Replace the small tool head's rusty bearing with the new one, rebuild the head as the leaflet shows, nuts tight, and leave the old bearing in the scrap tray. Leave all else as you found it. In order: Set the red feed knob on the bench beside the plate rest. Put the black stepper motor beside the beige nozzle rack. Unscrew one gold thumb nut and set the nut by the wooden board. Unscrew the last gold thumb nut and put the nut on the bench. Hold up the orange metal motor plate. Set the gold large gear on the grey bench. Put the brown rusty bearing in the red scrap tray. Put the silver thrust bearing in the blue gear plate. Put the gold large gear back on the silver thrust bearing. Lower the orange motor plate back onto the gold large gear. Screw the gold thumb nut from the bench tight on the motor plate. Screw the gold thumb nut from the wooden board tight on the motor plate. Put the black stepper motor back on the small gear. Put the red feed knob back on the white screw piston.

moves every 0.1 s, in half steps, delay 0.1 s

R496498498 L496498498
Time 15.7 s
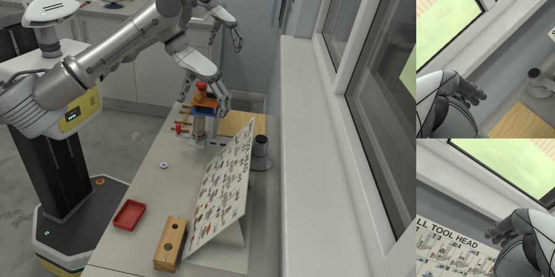C537 R503597421500600500591500459104t509490633i525612635m507613635r489613631e415579382 L524606550500600500409500541104t509510633i525388635m507387635r489387631e469610623

hold
R496494498
R496488500e504492502 Le499496502
R497482501e504486502 Le497492505
R496478500e504480500 L497498501e494490506
R496476498e504478500 Le494490506
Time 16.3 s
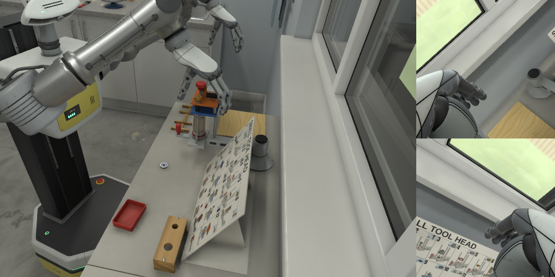C537 R503594421500600500591500459104t509490633i525612635m507613635r489613631e415577383 L524606550500600500409500541104t509510633i525388635m507387635r489387631e469608624

R496470498e502474501 L496500500e494486508
R496468498e504472502 L496500500e493482510
R496464498e504468502 Le493480510
R498460499e504464502 Le493478510
R498456499e504460502 Le493478510
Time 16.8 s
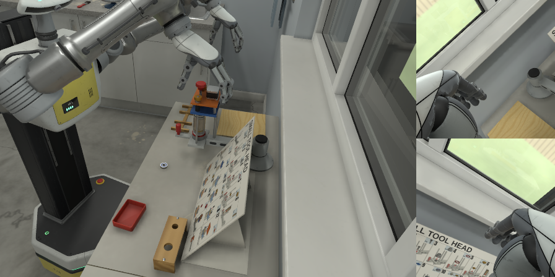C537 R503586421500600500591500459104t509490633i525612635m507613635r489613631e415569382 L524606550500600500409500541104t509510633i525388635m507387635r489387631e466604627

R496456500e504458502 Le493478510
R496454500e502458501 Le494480508
R496452498e504458502 Le494480506
R496452498e504456502 Le494480506
R496454498e504456502 Le494480506
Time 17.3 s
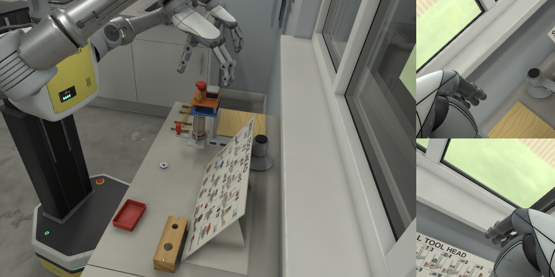C537 R503574421500600500591500459104t509490633i525612635m507613635r489613631e415558383 L524606550500600500409500541104t509510633i525388635m507387635r489387631e463597630

R496452498e504456502 Le494480506
R496452498e504458502 Le495480504
R496456500e504460502 L496498498e496482503
R496458500e504460502 Le496484503
R496460498e504460502 Le496484503
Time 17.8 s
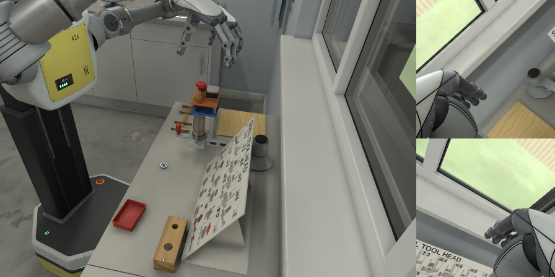C537 R503563421500600500591500459104t509490633i525612635m507613635r489613631e415546382 L524606550500600500409500541104t509510633i525388635m507387635r489387631e461592632

R496462498e504466500 Le497486501
R496468498e504470502 Le497490501
R498472499e504474502 Le500490500
R496474498e504478502 Le500492500
R496478500e504484502
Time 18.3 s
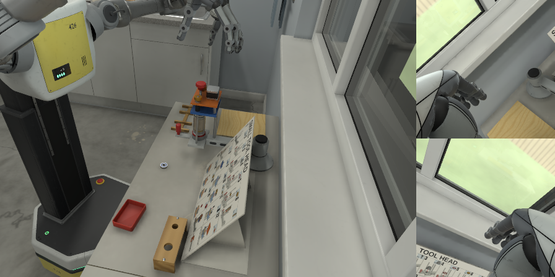C537 R503554421500600500591500459104t509490633i525612635m507613635r489613631e415537382 L524606550500600500409500541104t509510633i525388635m507387635r489387631e459588633

R496484500e504488502 L496496500
R496488498
hold
hold
hold
L498496499
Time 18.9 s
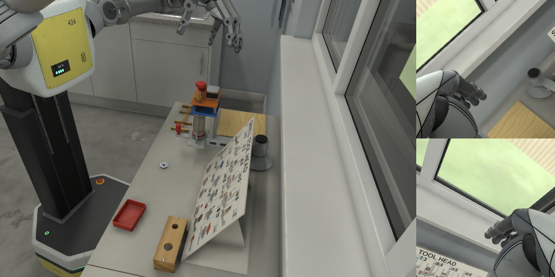C537 R503552421500600500591500459104t509490633i525612635m507613635r489613631e415534382 L524606550500600500409500541104t509510633i525388635m507387635r489387631e459587633

L499496493 B500501501
L500496482500502500500 B499502504
L502498471500504500500 B497504508
L505498462500506500500 B496506512
L506496451498506499500 B496507514
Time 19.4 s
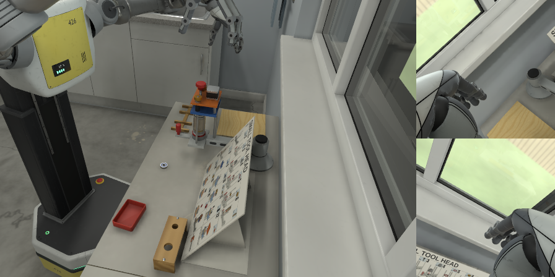C537 R504552424500600500592500460104t509490633i525612635m507613635r489613631e417534384 L524606549499600500409499541104t509510633i525388635m507387635r489387631e460587633

L508496443498506499500 B495508517
L509498432500508500500 B494510519
L509496423501508498500 B493511521
L510498422499510497500 B493511522
L511498420498510499500 B493512523
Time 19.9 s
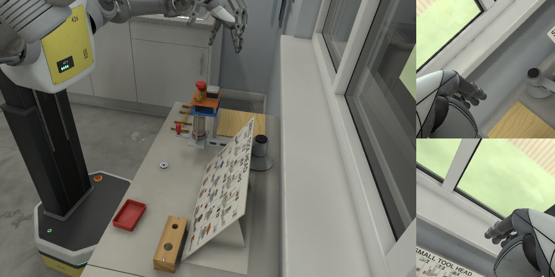C537 R509552440500600500594500466104t509490633i525612635m507613635r489613631e424534393 L524606549500600501409499541104t509510633i525388635m507387635r489387631e465591633

L510496417498510499500 B493512523
L512496418498508499500 B493512523
L510498422500508500500 B493511523
L509498428501508498500 B493511521
L506496433499508497500 B494510519
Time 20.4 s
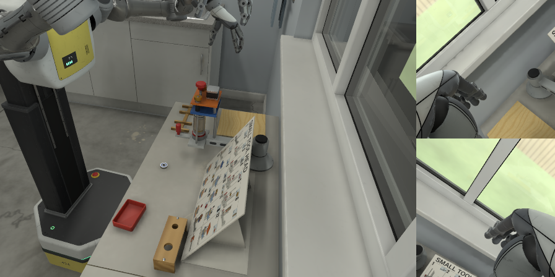C537 R513552460500600500597500474104t509490633i525612635m507613635r489613631e432534406 L524606549499600500409499541104t509510633i525388635m507387635r489387631e469595633

L507496440498508499500 B495508517
L506498451500506500500 B496507514
R497500496 L504500459500504500500 B497506511
L502496471 B498504508
L500498487
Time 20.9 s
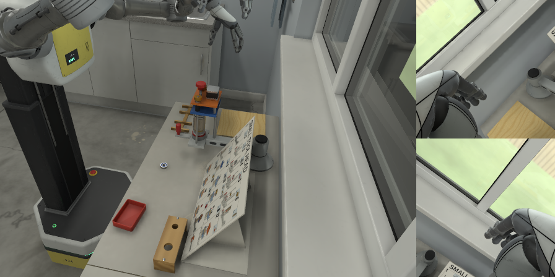C537 R515552472500600500598500479104t509490633i525612635m507613635r489613631e437534415 L524606549499600500409499541104t509510633i525388635m507387635r489387631e469596632

hold
L497496496501502498500
L496496498
hold
hold
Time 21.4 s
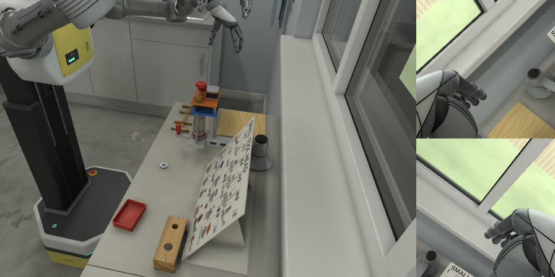C537 R515552473500600500598500480104t509490633i525612635m507613635r489613631e438534416 L524606549500600500409500542104t509510633i525388635m507387635r489387631e469596632

hold
hold
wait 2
R495502504504498500500
R494508515509496500500
R491514525515492501500e504514493
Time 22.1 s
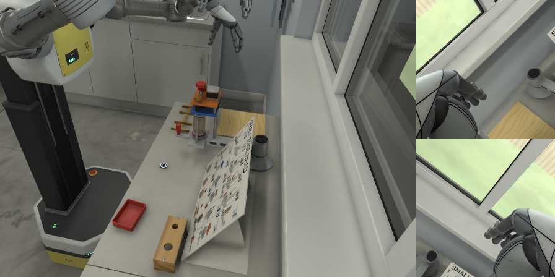C537 R515552473500600501598500480104t509490633i525612635m507613635r489613631e438534416 L524606549500600500409500542104t509510633i525388635m507387635r489387631e469596632

R490520536523490503500e501516489
R485522546532488503500e501524485
R479522557540488505500e501532480
R472520566548486507500e501538476
R464514572557488512500e499542472
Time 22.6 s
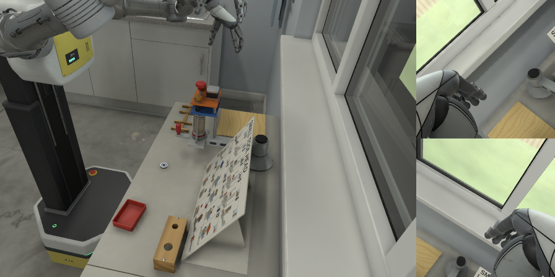C537 R512557485496597523599506490104t509490633i525612635m506613635r489613631e438539412 L524606549500600500409500542104t509510633i525388635m507387635r489387631e469596632

R456504574566490517500e496548469
R452490574575494522500e495552468
R451476567583498528500e492558464
R455458555589502536500e488562462
R465442536595508543500e485564460
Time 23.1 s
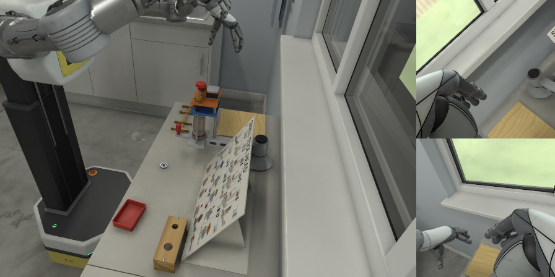C537 R501556506480567572597523505104t509490633i525612635m506613635r489613631e436549404 L524606549500600500409500542104t509510633i525388635m507387635r489387631e469596632

R480432512600516551500e482568461
R501428485601524561500e475570457
R527438453601532570500e473572461
R552456428601536579500e469568461
R568482414597540586500e473566470
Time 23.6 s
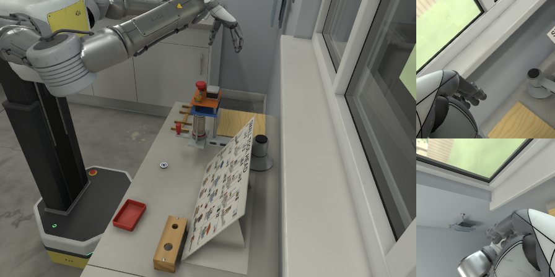C537 R499536508485480597581554524104t509490633i525612635m506613635r489613631e430563394 L524606549500600500409500542104t509510633i525388635m507387635r489387631e469596632

R576496416591542589500e480548478
R575488418588544585500e491530491
R575470406587546583500e497514496
R570464385588550578500e504512502
R556484373583552578500e502504501
